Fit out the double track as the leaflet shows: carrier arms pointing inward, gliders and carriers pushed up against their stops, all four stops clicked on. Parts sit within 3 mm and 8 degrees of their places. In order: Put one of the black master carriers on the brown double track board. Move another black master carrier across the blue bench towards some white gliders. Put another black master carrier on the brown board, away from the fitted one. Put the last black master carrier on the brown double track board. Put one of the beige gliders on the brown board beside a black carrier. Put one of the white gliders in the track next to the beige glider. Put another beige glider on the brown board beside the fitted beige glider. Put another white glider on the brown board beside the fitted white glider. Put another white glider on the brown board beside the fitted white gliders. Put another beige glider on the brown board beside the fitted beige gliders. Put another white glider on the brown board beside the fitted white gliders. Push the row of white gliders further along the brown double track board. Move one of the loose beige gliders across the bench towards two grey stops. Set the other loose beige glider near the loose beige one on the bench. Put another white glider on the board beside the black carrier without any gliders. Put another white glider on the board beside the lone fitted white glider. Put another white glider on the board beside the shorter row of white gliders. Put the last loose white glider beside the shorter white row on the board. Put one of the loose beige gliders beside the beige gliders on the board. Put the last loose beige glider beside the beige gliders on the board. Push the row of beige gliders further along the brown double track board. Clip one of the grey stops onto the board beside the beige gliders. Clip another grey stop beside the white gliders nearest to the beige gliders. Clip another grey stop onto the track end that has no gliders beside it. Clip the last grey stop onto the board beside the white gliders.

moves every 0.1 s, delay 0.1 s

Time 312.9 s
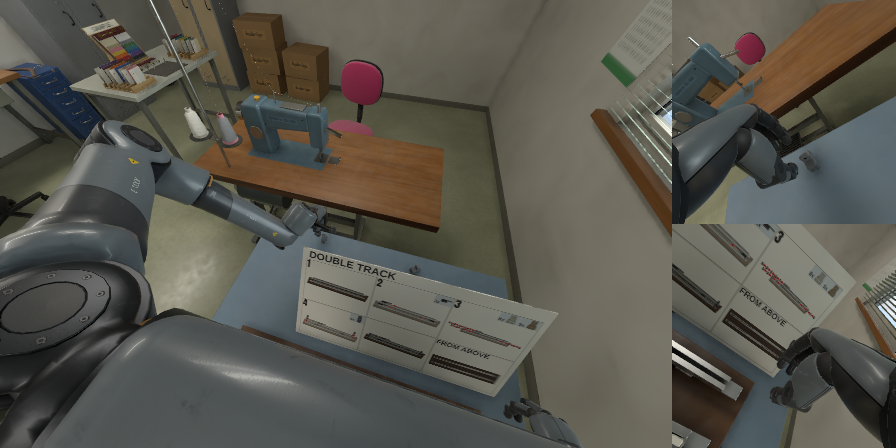C554 R592655236501600501531499595029t517524623i526569625m506569624r487540567e620527201 L485667368501600499482499402029t517476623i526430625m506430624r487460566e418556323

hold
L500501499
L502506499
L505512499500501500500
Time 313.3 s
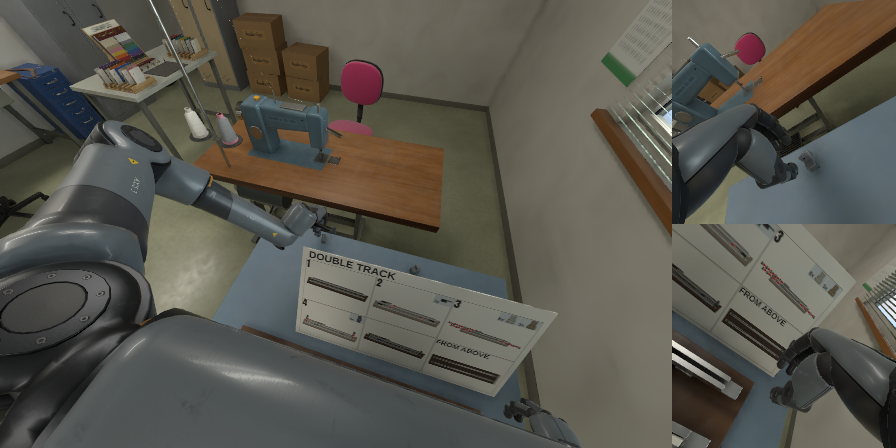C554 R592655236501600501531499595029t517524623i526569625m506569624r487540567e620527201 L485667368501600499483499402029t517476623i526430625m506430624r487460566e418557323

L506517499e510512503
L505520499
L504515500
L502509500
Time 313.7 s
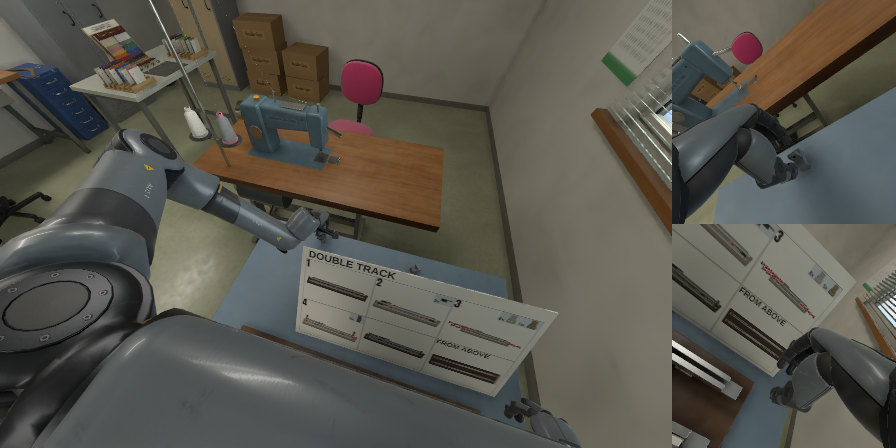C554 R592654236501600501531499595029t517524623i526569625m506569624r487540567e620526201 L487673367501600499482499402029t517476623i526430625m506430624r487460566e421561324

L501504500
hold
hold
hold
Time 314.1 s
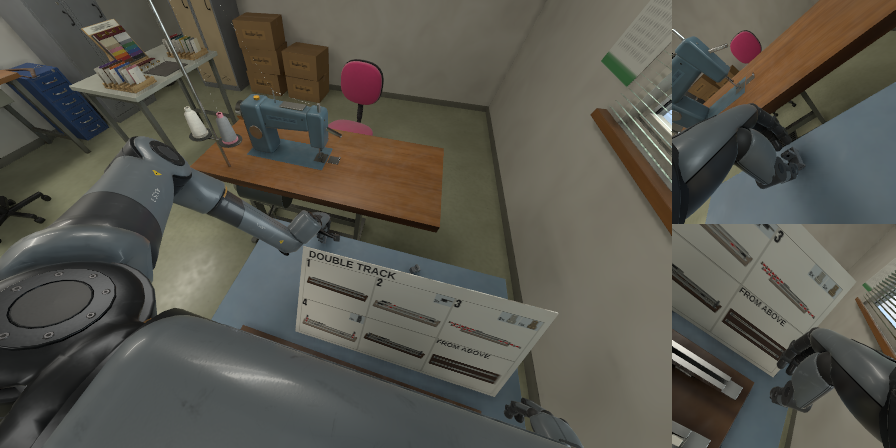C554 R592654236501600501531499595029t517524623i526569625m506569624r487540567e620527201 L487676367501600499482499402029t517476623i526430625m506430624r487460566e423563324

hold
Lt500496500i499506499m500505500
hold
Lt500496500i499506500m500505500
Lt500497500i500504500m500505500
Lt500497500i500504500m500505500
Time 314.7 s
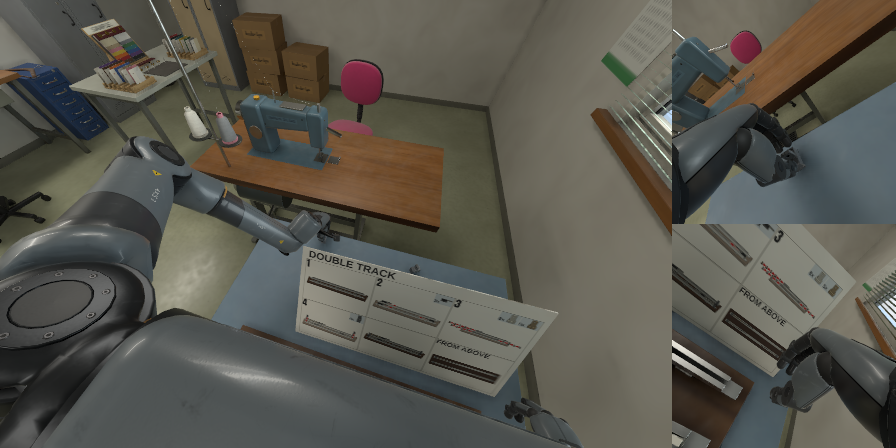C554 R592654236501600501531499595029t517524623i526569625m506569624r487540567e620527202 L487675367501600499482499402020t517472623i525436624m506435624r487460566e423563324

Lt500497500i500505500m500505500
Lt500496500i500504500m500505500
Lt500496500i500505500m500505500
Lt500496500i500505500m500505500
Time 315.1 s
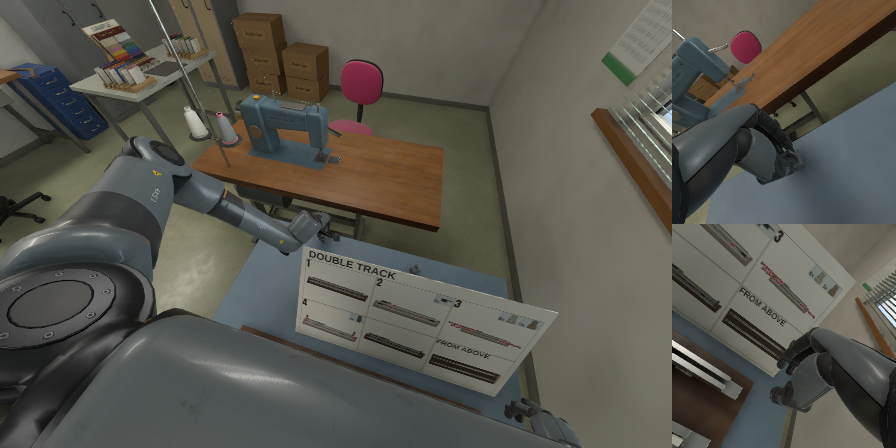C554 R592654236501600501531499595029t517524623i526569625m506569624r487540567e620527201 L487675367501600499482499402011t517469623i525441625m506441625r487460566e423563324

Lt500496500i500505500m500505500
Lt500496500i500505500m500505500
Lt499500500i500501500m500501500
Lt500494498i500503498m500502498r500500499
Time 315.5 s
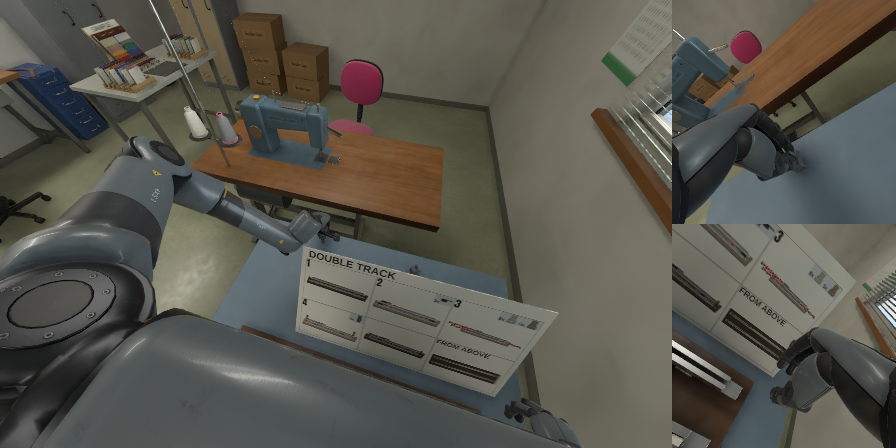C554 R592654236501600501531499595029t517524623i526569625m506569624r487540567e620527201 L487675367501600499482499402002t517465624i524446625m506447625r487460566e423563324

Lt501488496i500505497m500504497r500500497
Lt502484494i499507497m500507496
Lt502486495r500500497
Li499508497r500500497
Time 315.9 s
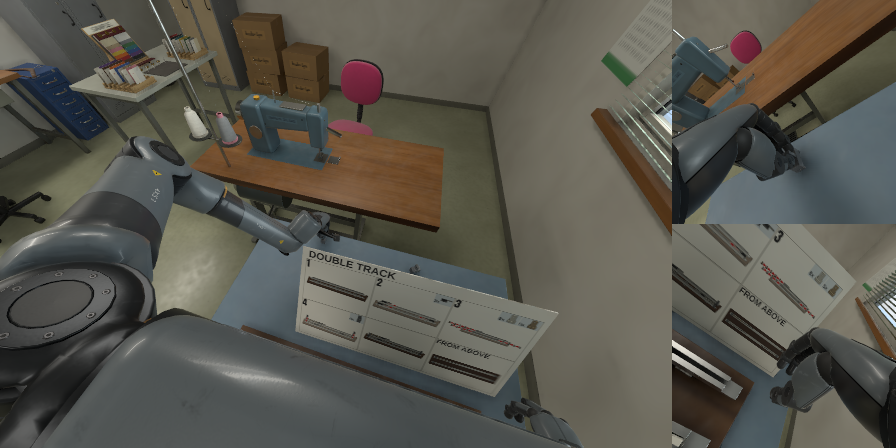C554 R592654236501600501531499595029t517524623i526569625m506569624r487540567e620527201 L487676367501600499482499402000t517463623i524446624m506447624r487460564e423563324

Lr500500497
Lr500500497
Lr500500497
hold
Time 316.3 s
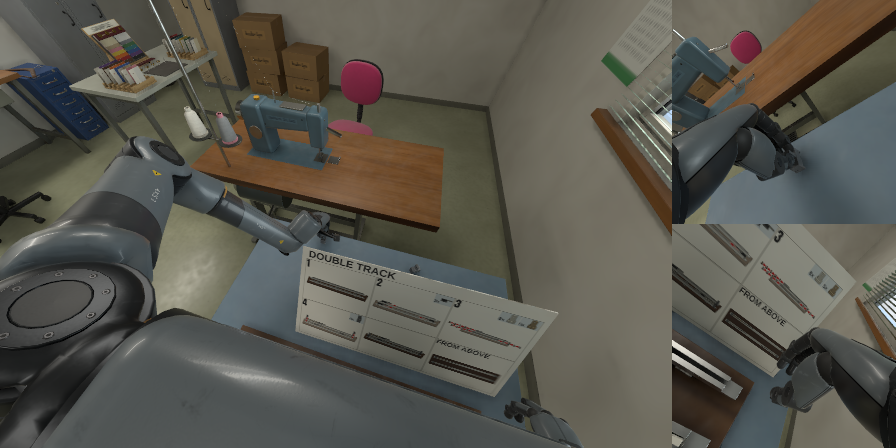C554 R592654236501600501531499595029t517524623i526569625m506569624r487540567e620527201 L487675367501600499482499402000t517463623i524446624m506447624r487460560e423563324

L500494500
L500484500r500499499
L498470498499500499500e490476500
L494456493497501498500e481464496
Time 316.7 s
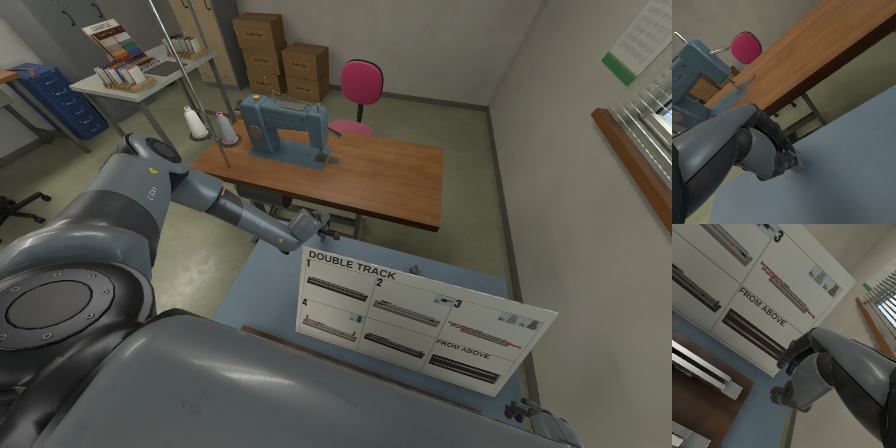C554 R592654236501600501531499595029t517524623i526569625m506569624r487540567e620527201 L487671367501600498482499402000t517463623i524446624m506447624r487459558e420558324

L483457483492503493500r500499499e465462485
L467474468484505486500e451470470
L457488455481507484500e447479460
L455495448485508486500e453485457
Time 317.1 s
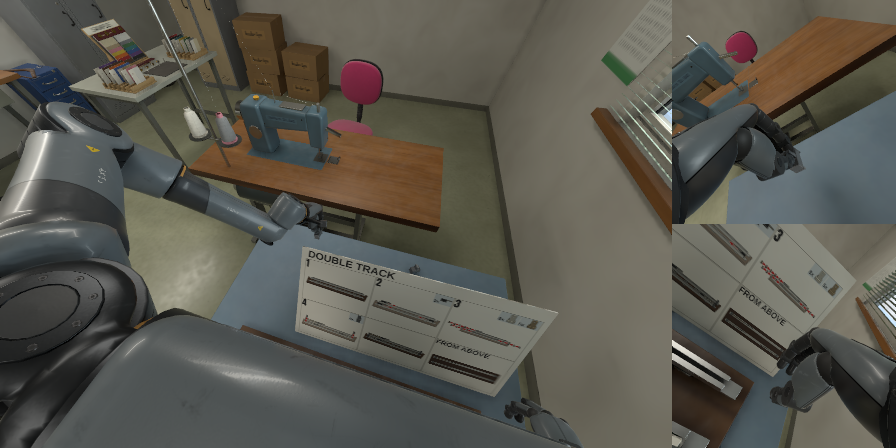C554 R592654236501600501531499595029t517524623i526569625m506569624r487540567e619526202 L480657360511598486477489403000t517463623i524447624m506447624r487458557e407547318

L459499444492507492500e460494455
L463502441499505498500e465499453
L466503439506503502500e470497453
L468502438511502506500
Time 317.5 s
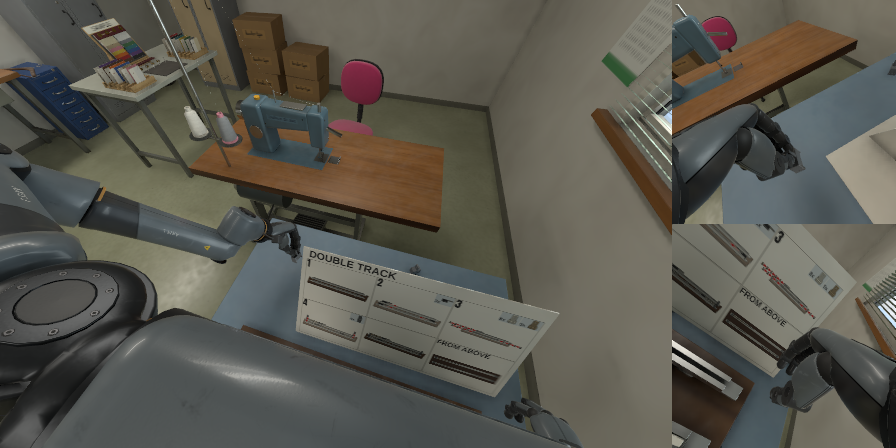C554 R592654236501600501531499595029t517524623i526569625m506569624r487540567e620526201 L464656336521594473466481408000t517463623i524447624m506447624r487458557e389543298

L468501437514502508500
L469501436515502508500
L471501436514502507500
L473500437513501506500
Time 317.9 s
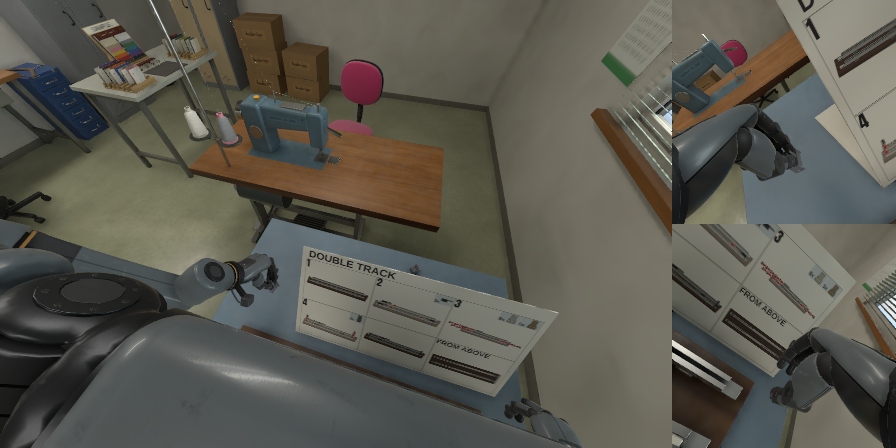C554 R592654236501600501531499595029t517524623i526569625m506569624r487540567e620526202 L448656307509599495464499407000t517463623i524447624m506448624r487458557e381539280

L472500437510499505500
L470501437506497504500
L468503438501494503500
L467503439497491501500
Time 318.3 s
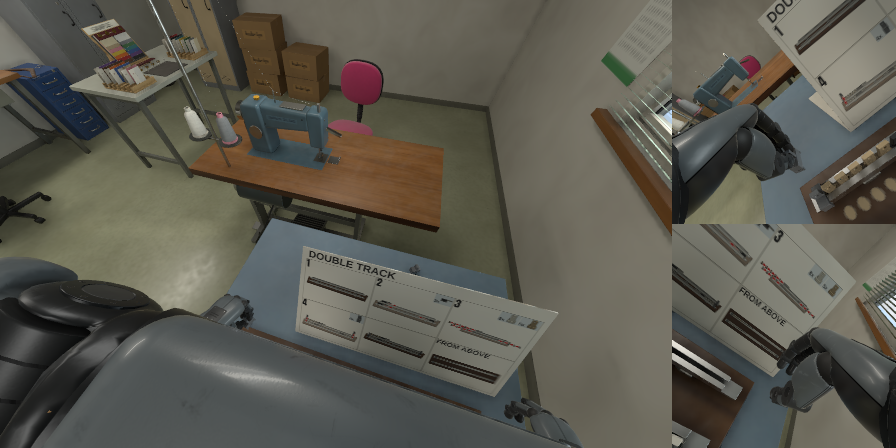C554 R592654236501600501531499595029t517524623i526569625m506569624r487540567e620526202 L437655285503600508466509406000t517463623i524447624m506448624r487458557e379540277

L471509446495491500500
L480520459496493500500
L490525475497496500500
L497523488t502489496m500505497r500499499
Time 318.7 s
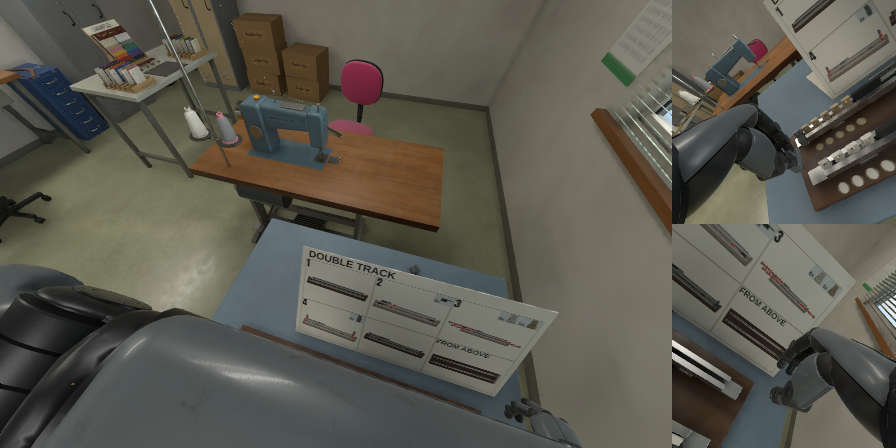C554 R592654236501600501531499595029t517524623i526569625m506569624r487540567e620526202 L425660262502600504477505403000t517463623i524447624m506448624r487458557e378547275

L501516496t502487496
Lt502492498i499506498m500503499
L501501500
hold
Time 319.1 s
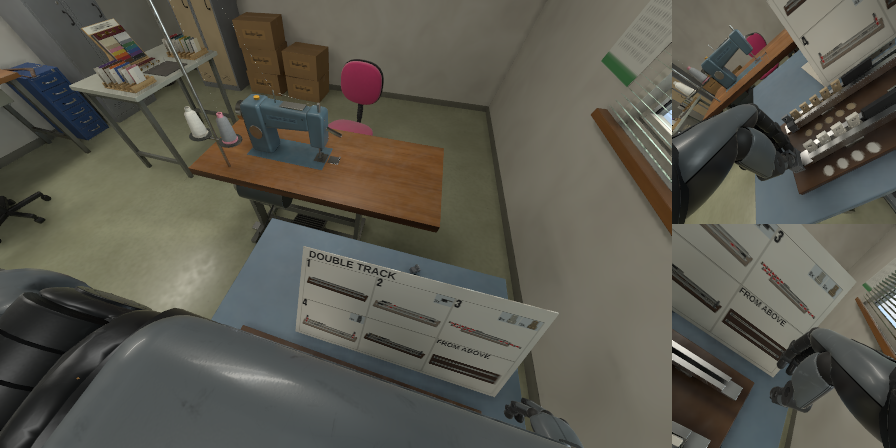C554 R592654236501600501531499595029t517524623i526569625m506569624r487540567e620526201 L425667259502600503478503402000t517463623i524446624m506448624r486457556e378556274

hold
hold
L501500500500497499500
L503501500500492497500
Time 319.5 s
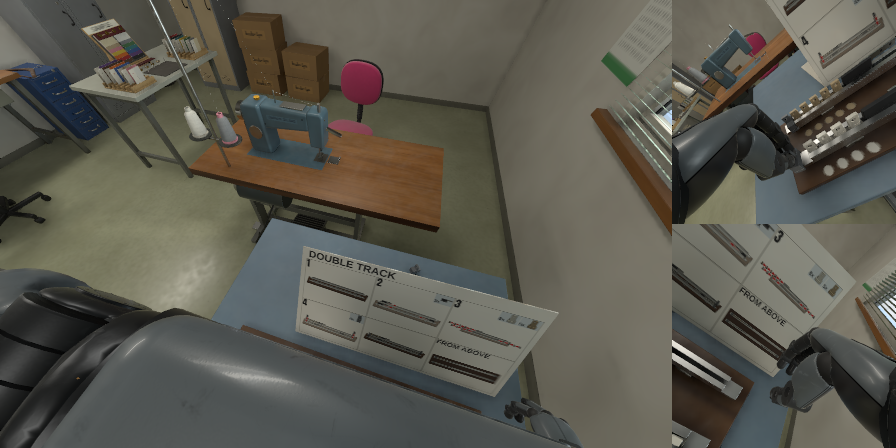C554 R592654236501600501531499595029t517524623i526569625m506569624r487540567e620526201 L425667259502600503480503402000t517463623i524446625m506447624r486457556e378556274

L504501499500490496500
L504503499500493498500
L503504500
L501505500
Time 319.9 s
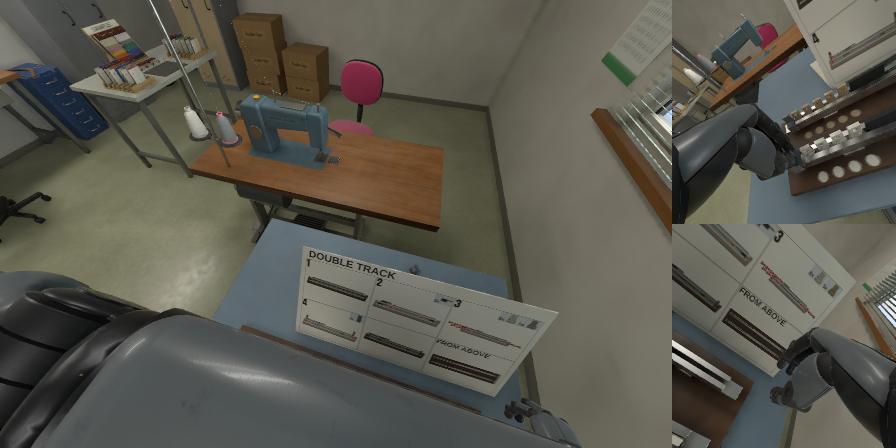C554 R592654236501600501531499595029t517524623i526569625m506569624r487540567e620526202 L427668259505600503490503401000t517463623i524446625m506448624r486457556e378559274

L501505499
hold
L500501500
hold
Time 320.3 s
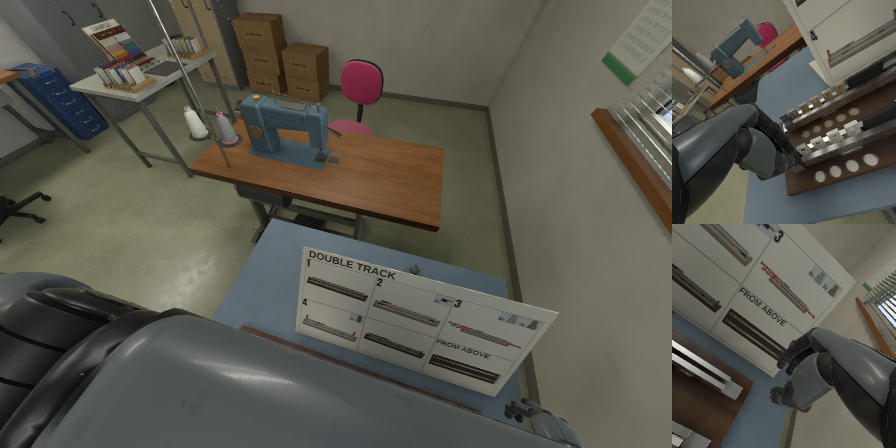C554 R592654236501600501531499595029t517524623i526569625m506569624r487540567e620526201 L427669258505600503490504401000t517463623i524446625m506448624r486457556e378561274

hold
L502501499
L504501499501500499500
L504503499
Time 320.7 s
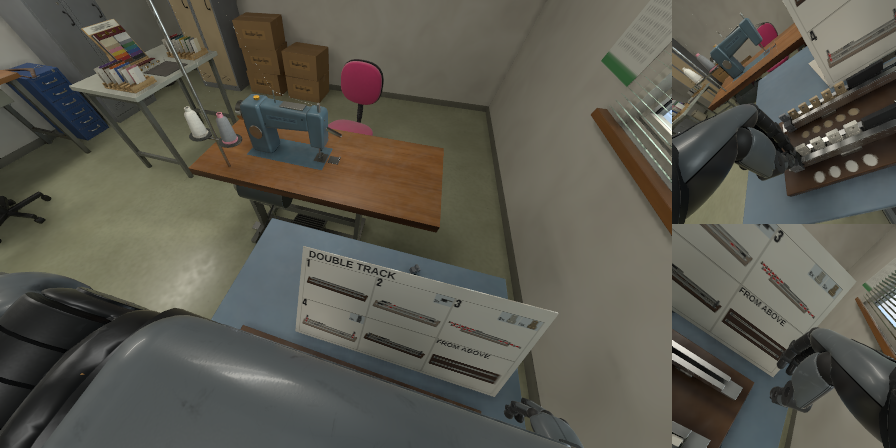C554 R592654236501600501531499595029t517524623i526569625m506569624r487540567e620526201 L428669258505600503490504401000t517463623i524446625m506448624r486457556e378561274

L503505499t501490497i499507497m500504498
Lt501489496i499508497m500505498
Lt502487495m500505497
L501504499
Lt502488496i499509497
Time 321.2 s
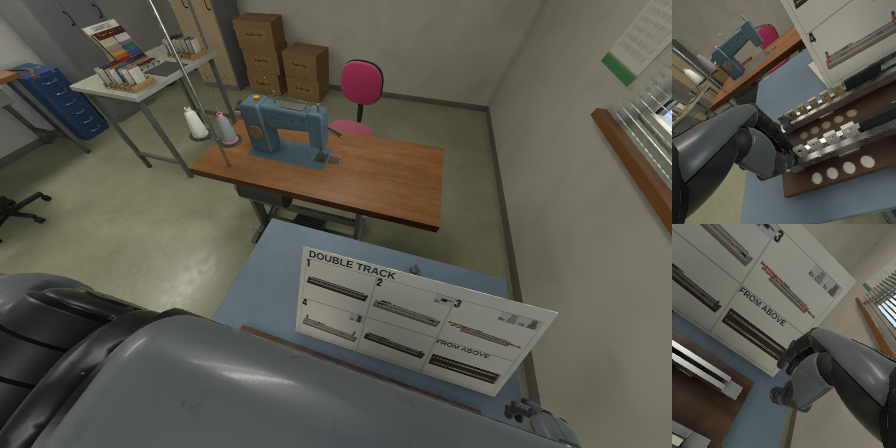C554 R592654236501600501531499595029t517524623i526569625m506569624r487540567e620527202 L428670258506600504490505401000t517462622i524446625m506448623r486457556e379563274

Lm500505498
L501502499
L501501499
L501499499
L501498499
hold
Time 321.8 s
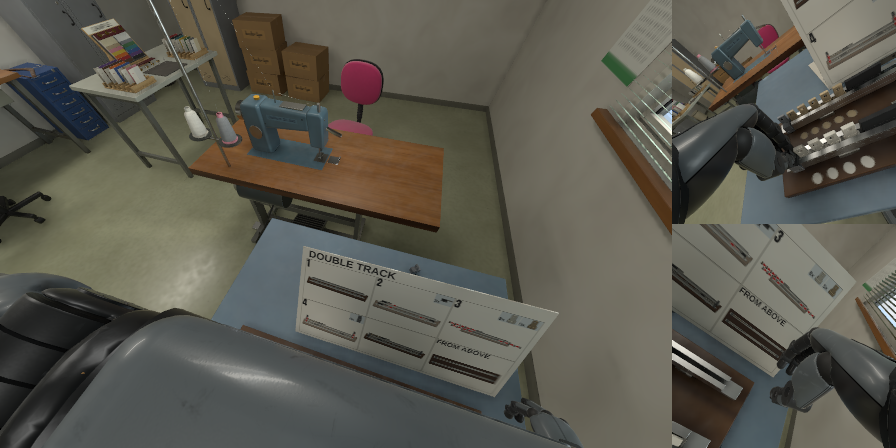C554 R592654236501600501531499595029t517524623i526569625m506569624r487540567e620526201 L428669258506600504490505401000t517462623i524446625m506448624r486457556e379562273

hold
Lt501493498i500505498m500503499
Lt500501500i500501500m500501500
Li500499500m500499500
Lt500502500i500498500m500498500
Li500498499m500498499
Lt500503500i500497500m500498500
Lt500509500i501488500m500489499r500501504
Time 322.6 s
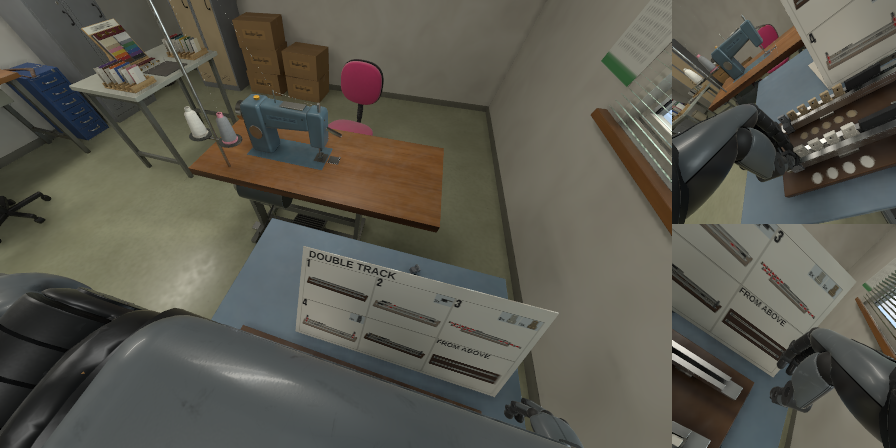C554 R592654236501600501531499595029t517524623i526569625m506569624r487540567e620526201 L428669258506600504490505401004t517465623i524444625m506445624r486457556e379562273

Lt500512501i501486500m500484500r500501505
L501500500t500509500i501490499m500483499r500500506
Lt500504500m500493500r500501506
Lt500501500i500499500m500500501
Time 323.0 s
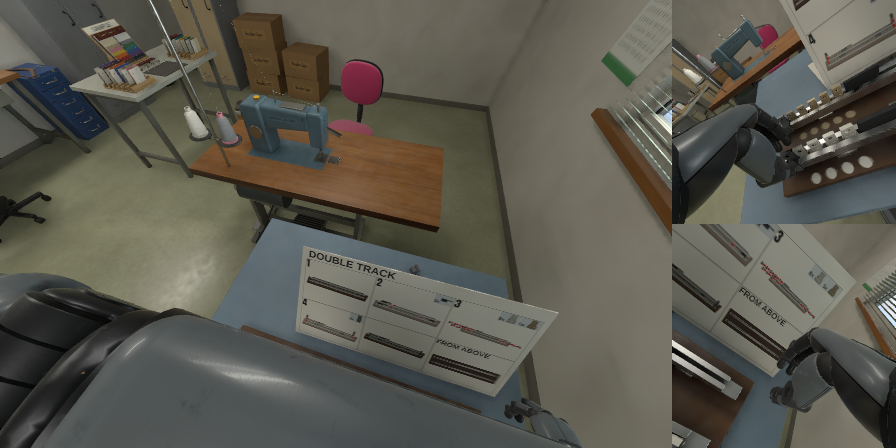C554 R592654236501600501531499595029t517524623i526569625m506569624r487540567e620526202 L429669258506600504490504401028t517475624i526431625m506430624r487458561e378562274

Lr500502504
R505497502498500500500 L500495500r500501502
R514491505495500501500 L500487501m500501500
R525482510490500501500 L498477504499503501500
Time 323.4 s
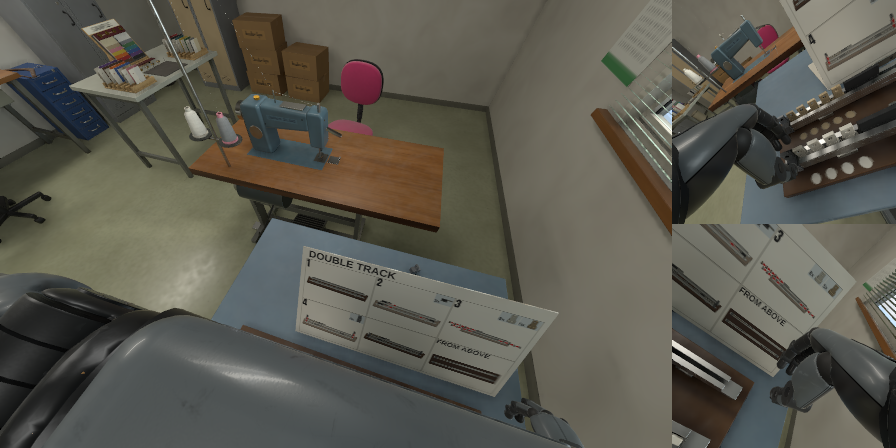C554 R593654236501600500531500595029t517524623i526569625m506569624r487540567e619525202 L429668258506600504490505401030t517476623i526430625m506430625r487460566e378561274

R536473514484500501500 L493468510499510501500
R543467518481499501500 L486466517499518501500
R547464522481498500500e469464494 L482471523499524502500
R544465527485494500500e479484483 L482479523498525502500
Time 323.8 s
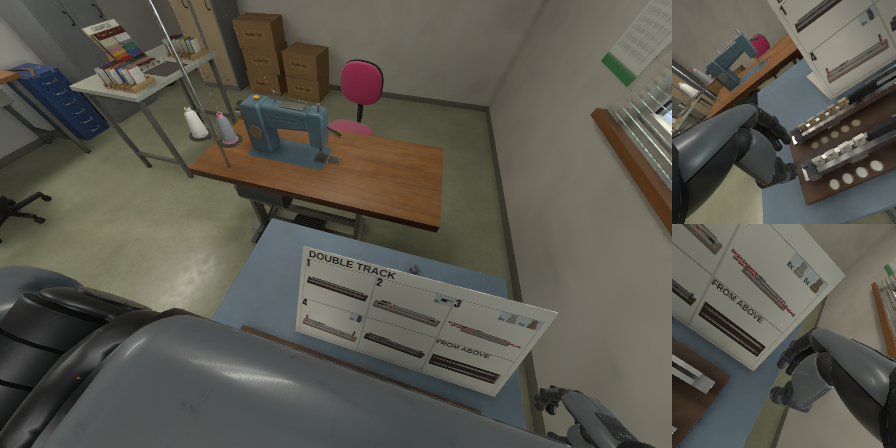C554 R607644241500598479530520593029t517524623i526569625m506570624r487540567e610507204 L426656262504600502476503403029t517476623i526430625m506430625r487460566e378541273

R536469532492486502500e492502477 L484485518498521502500
R529474535498480503500e502513479 L487488514499516502500
R522479540503475504500e510523482 L491491511499512501500
R515483543507472505500 L494494508499508501500
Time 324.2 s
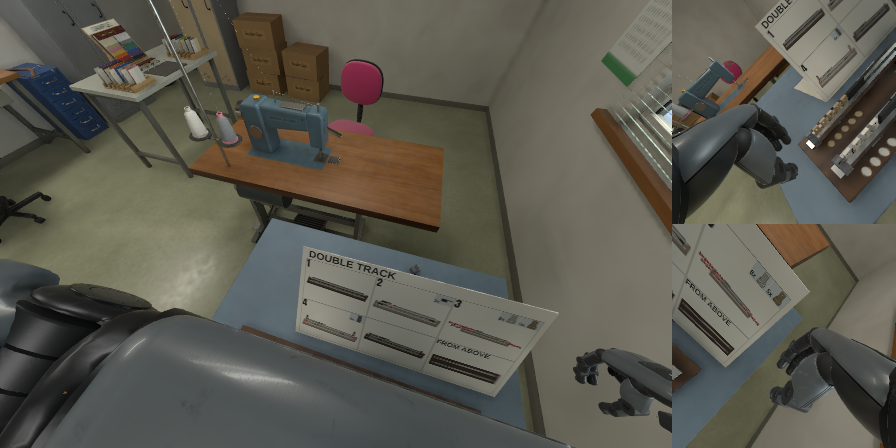C554 R623631254504594466513533593029t517524623i526569625m506570624r487540567e605505196 L419649271501600499447500415029t517476623i526430625m506430625r487460566e384520269

R509488542510471507500
R506492540511471509500 L499500501500501500500
R504494538510472511500
R503496537509472511500
